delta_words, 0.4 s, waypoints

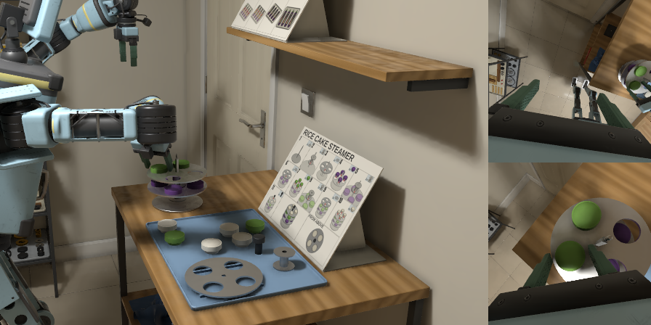R -257 598 1737, 16 87 47, 95 0 -31, 69. L -409 321 2088, 0 100 0, 48 0 -88, 110. Base. Camera 725, 1 32 95, 100 -2 0

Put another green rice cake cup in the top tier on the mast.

R right 9 up 25 near 34 ccw 3 L right 0 B500500500
